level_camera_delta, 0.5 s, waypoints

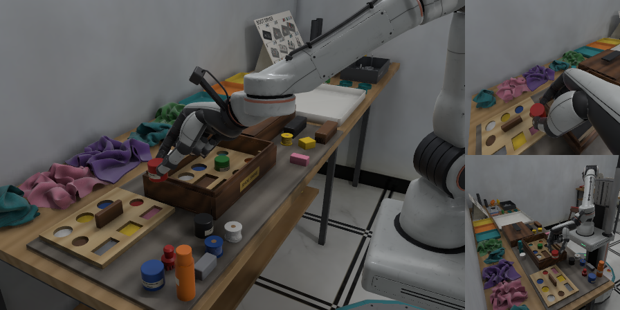R -143 392 766, -64 76 -12, -19 -1 98, 17, tips 21 42 177, 21 96 178, 9 64 89, -14 60 80, -31 59 73. Camera 536, 0 44 90, 100 -1 0

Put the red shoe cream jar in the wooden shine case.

R510512591500497501485t502509498i501491498m500500500r500500500l500500500
